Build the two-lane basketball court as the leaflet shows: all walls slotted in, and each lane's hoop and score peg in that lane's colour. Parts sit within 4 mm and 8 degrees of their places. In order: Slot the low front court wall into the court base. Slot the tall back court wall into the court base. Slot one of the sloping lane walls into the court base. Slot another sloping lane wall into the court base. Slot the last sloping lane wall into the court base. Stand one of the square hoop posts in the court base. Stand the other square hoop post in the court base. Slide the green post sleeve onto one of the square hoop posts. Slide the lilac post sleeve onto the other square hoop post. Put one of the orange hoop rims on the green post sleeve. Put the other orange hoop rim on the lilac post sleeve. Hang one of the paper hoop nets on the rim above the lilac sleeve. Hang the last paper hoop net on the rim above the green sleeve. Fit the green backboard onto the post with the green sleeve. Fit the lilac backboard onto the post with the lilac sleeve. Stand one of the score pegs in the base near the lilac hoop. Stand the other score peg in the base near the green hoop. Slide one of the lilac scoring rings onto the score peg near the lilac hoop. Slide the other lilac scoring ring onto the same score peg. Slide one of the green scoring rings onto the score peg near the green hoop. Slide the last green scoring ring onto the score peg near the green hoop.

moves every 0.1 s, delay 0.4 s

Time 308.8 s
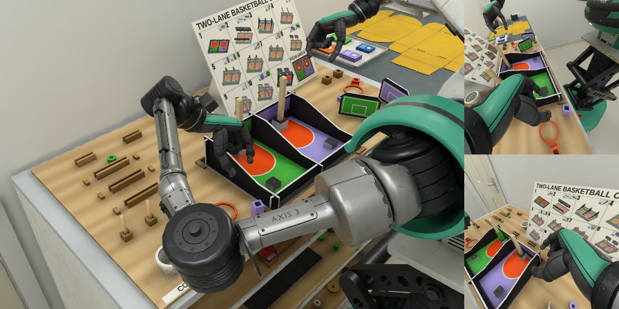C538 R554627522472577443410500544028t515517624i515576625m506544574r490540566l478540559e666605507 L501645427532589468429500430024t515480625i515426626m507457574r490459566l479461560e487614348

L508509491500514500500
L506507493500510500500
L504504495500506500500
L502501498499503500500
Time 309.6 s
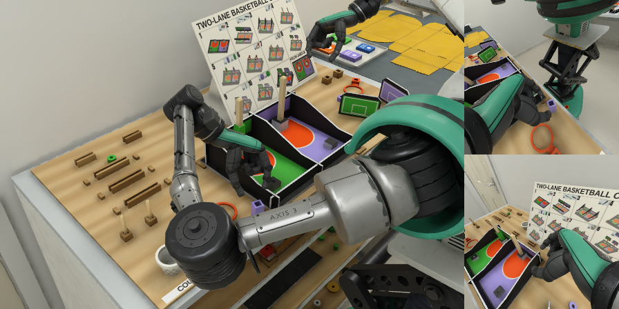C538 R554627522472577443410500543028t515517624i515576625m506544574r490540566l478540559e666605507 L506652419517589458408500461024t515480625i515426626m507457574r490459566l479461560e487618352

L501503498
L502506497
L503510496
L503512495
L503512495501499499500
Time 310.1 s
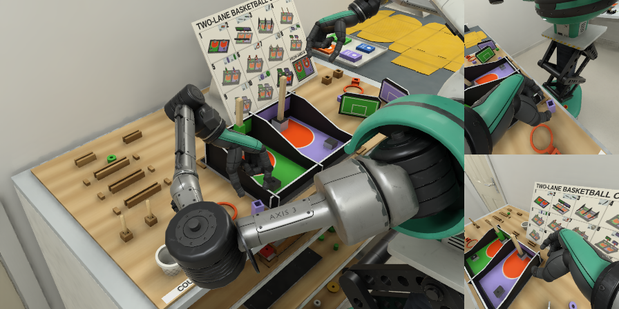C538 R554627522472577443410500543028t515517624i515576625m506544574r490540566l478540559e666605507 L506652419517589458408499462024t515480625i515426626m507457574r490459566l479461560e487618352

L504512495
L503510496
L502507497
hold
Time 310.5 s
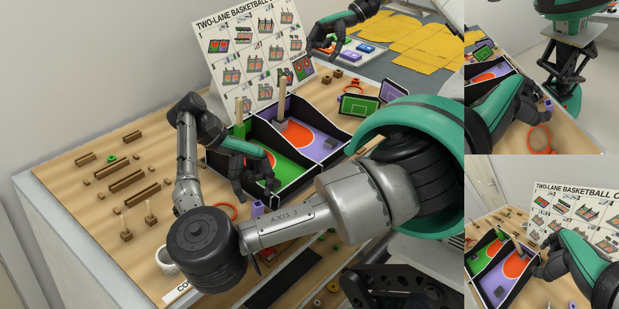C538 R554627522472577443410500543028t515517624i515576625m506544574r490540566l478540559e666605507 L508657417517589458408500461024t515480625i515426626m507457574r490459566l479461560e488619349

hold
hold
hold
hold
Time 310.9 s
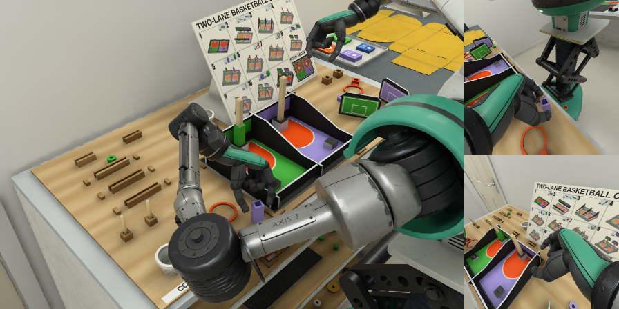C538 R554627522472577443410500543028t515517624i515576625m506544574r490540566l478540559e666605507 L509660416518589459408501461024t515480625i515426626m507457574r490459566l479461560e489619348

Lt500493500i500506500
hold
Li500506500
Lt500495500i500506500
Lt500495500i500506500
Lt500495500i501507500
Lt500495500i501507500
